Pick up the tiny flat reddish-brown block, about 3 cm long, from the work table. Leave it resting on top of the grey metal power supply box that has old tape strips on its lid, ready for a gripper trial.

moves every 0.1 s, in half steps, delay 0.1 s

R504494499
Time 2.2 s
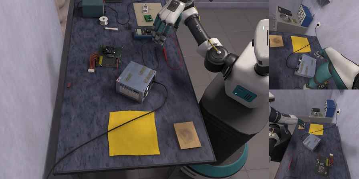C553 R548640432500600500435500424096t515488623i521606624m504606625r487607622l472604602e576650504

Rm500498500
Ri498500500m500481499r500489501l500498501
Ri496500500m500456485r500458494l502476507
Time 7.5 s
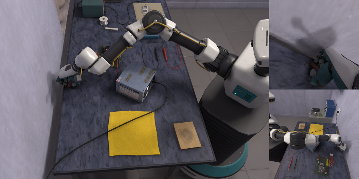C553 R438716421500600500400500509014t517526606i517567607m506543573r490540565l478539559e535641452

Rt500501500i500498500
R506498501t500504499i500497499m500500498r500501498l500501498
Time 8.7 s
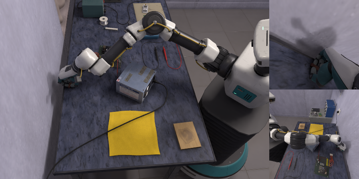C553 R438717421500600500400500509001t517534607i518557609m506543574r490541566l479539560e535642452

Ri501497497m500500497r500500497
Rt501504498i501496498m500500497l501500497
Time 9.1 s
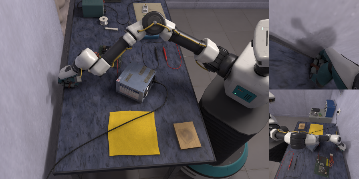C553 R438717421500600500400500509001t518534606i519556608m506543571r490540563l479539557e535642452

Rm500500497l500500498
R504492501m500500497r500500497l500500498
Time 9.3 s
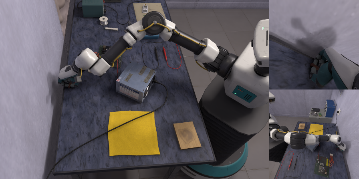C553 R438717421500600500400500509001t518534606i519556608m506543569r490540561l479540556e535642452

R504488501
R506480501m500500497l500501498
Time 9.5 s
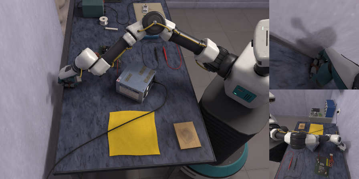C553 R438717421500600500400500509001t518534606i519556608m506543568r491540560l479539554e535642452

R506472501m500501498r499501498
R504466501500498500500
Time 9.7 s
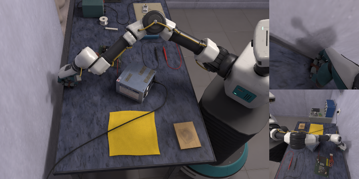C553 R438715421500600500400500509001t518534606i519556608m506543566r491540559l479540553e535641452

R504460501
R506466501
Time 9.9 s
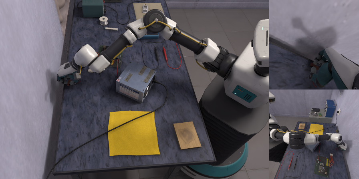C553 R438711421500600500400500508001t518534606i519556608m506544565r490541558l479540553e535640452

R506480501
hold
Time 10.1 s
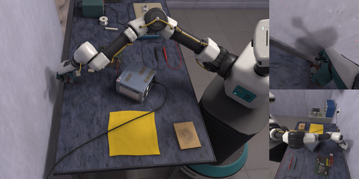C553 R438708421500600500400500508001t518534606i519556608m506544565r490541558l478540553e536638453

hold
R522480500500510498500
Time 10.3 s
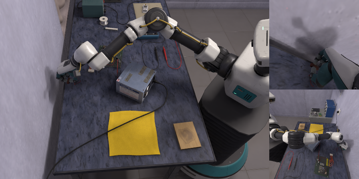C553 R438708421500600500400500508001t518534606i519556608m506544565r490541558l478540553e536638453

R543462497501520494500
R560448496503528492500
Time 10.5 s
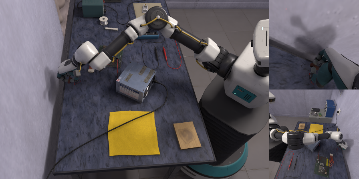C553 R441706421501600500401501513001t518534606i519556608m506544565r490541558l478540553e537638454

R570448494503532492500
R578450493503534492500
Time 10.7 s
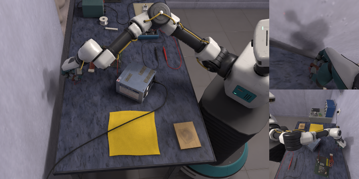C553 R447701420504600501403503524001t518534606i519556608m506544565r490541558l478540553e539635456

R587454493505536493500
R590460493505536495500
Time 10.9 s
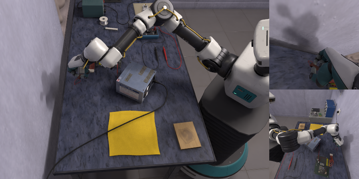C553 R456696419506600501407505537001t518534606i519556608m506544565r490541558l478540553e542632459

R592466494505536495500
R596472494505536497500
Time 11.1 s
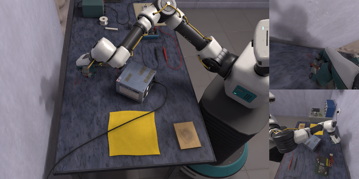C553 R466692419507600502413506549001t518534606i519556608m506544565r490541558l478540553e544629461

R600474495505538497500
R606478498504538499500
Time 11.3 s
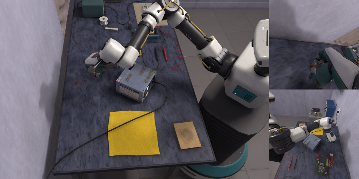C553 R476689418508600502421505561001t518534606i519556608m506544565r490541558l478540553e547627463

R608480500504538501500
R609484503504536503500
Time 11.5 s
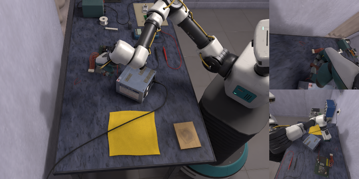C553 R487687418508600502430504571001t518534606i519556608m506544565r490541558l478540553e550623464

R610488507501536504500
R608496509499536506500
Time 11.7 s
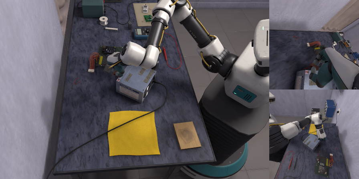C553 R498686418506600502440502580001t518534606i519556608m506544565r490541558l478540553e553620465

R600504511499536506500
R586518509499534506500
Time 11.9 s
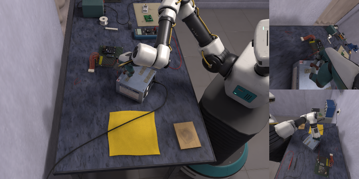C553 R510686419503600501451501587001t518534606i519556608m506544565r490541558l478540553e557618467

R566528505499528506500
R540532503500516502500
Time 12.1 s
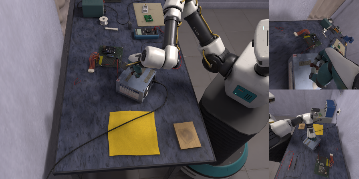C553 R518689420500600500462500593001t518534606i519556608m506544565r490541558l478540553e559616468

R518532501
R506524499
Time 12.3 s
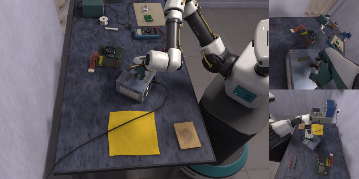C553 R521693420499600500466499594001t518534606i519556608m506544565r490541558l478540553e559616468

R506516499
R506506499
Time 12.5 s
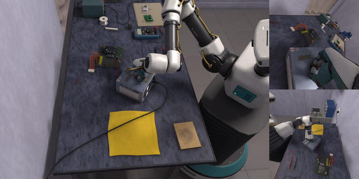C553 R521695420500600500466500594001t518534606i519556608m506544565r490541558l478540553e557618468

hold
hold
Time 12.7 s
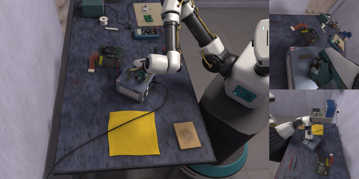C553 R521696420500600500466500594001t518534606i519556608m506544565r490541558l478540553e556619468

hold
Rt500501499i500498499
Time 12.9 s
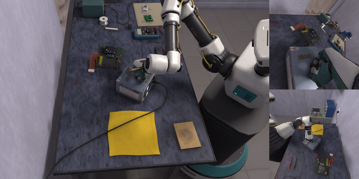C553 R521696420500600500466499594001t518534606i519556608m506544565r490541558l478540553e556619468

Rt500501500i500499500
Rt500498500i500502500
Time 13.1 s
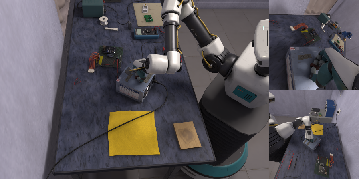C553 R521696420500600500466500594001t518534606i519556608m506544565r490541558l478540553e556619468

Rt500495501i500504500
Rt499489500i499513500m500500502r500500502l500500502
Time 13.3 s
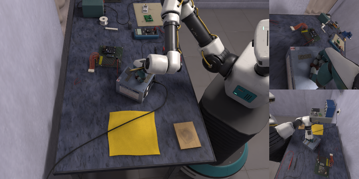C553 R521696420500600500466500594002t518533606i519557607m506544565r490541558l478540553e556619468

Rt499488500i498516500m500499505l500500503
Rt499489500i498515500m500500506r500499506
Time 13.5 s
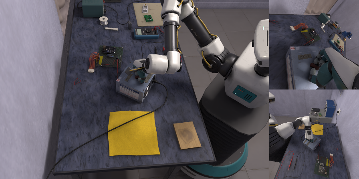C553 R521696420500600500466500594012t517527606i519564607m506544566r490541559l478540554e556619468

Rt499492500i497510500m500500506l500500503
R502494498t499498500i498505500m500500505r500499506l501499504
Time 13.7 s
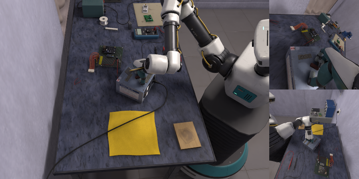C553 R521696420500600500466500594022t517521606i517573607m506544571r490540562l478540556e556619468

R502486498t500503500i500497500m500500502r500500502
R502472500t500506499i501493499m500500497r500501498l501500499
